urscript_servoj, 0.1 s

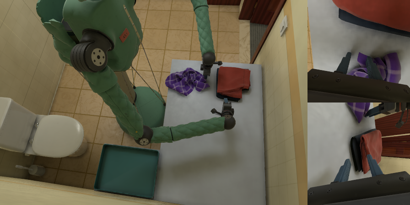R joints 27 21 -39 79 86 -73 10, 740 -9 83, -16 80 -57, -12 56 82, 45. L joints 41 47 -83 108 48 -73 -104, 563 202 19, 0 0 -100, 19 -98 0, 41. Torso joints 946. Base. Camera 645 -664 1547, -23 33 -92, 94 33 -11
servoj([0.4689, 0.3672, -0.6889, 1.3703, 1.5026, -1.2800, 0.1680]) # right
rq_move(151) # right
servoj([0.7081, 0.8276, -1.4460, 1.8866, 0.8318, -1.2704, -1.8116]) # left
rq_move(160) # left
set_torso([0.946])
set_base([0.000, 0.000, 0.0000])

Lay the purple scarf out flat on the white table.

servoj([0.7066, 0.8260, -1.4467, 1.8826, 0.8303, -1.2677, -1.8126]) # left
set_base([0.000, 0.000, 0.0005])
